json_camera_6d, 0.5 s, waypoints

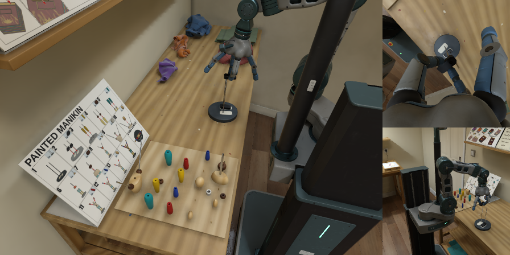R 164 -220 1016, -13 72 68, 7 -68 73, 19, tips 0 -20 158, 103 0 153, 0 18 157, -102 0 154. Base. Camera 758, 0 -73 -68
{"arm": {"position": [0.164, -0.220, 1.016], "rotation": [-0.989, -0.145, -0.034, 0.075, -0.681, 0.729], "gripper": 0.019, "thumb": [0.000, -0.020, 0.158], "index": [0.103, 0.000, 0.153], "middle": [0.000, 0.018, 0.157], "ring": [-0.102, 0.000, 0.154]}, "base": [0.000, 0.000, 0.000]}

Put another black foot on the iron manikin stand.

{"arm": {"position": [0.165, -0.213, 1.023], "rotation": [-0.989, -0.145, -0.034, 0.075, -0.681, 0.729], "gripper": 0.006, "thumb": [0.000, -0.015, 0.155], "index": [0.103, 0.000, 0.153], "middle": [0.000, 0.011, 0.154], "ring": [-0.102, 0.000, 0.154]}, "base": [0.000, 0.000, -0.001]}
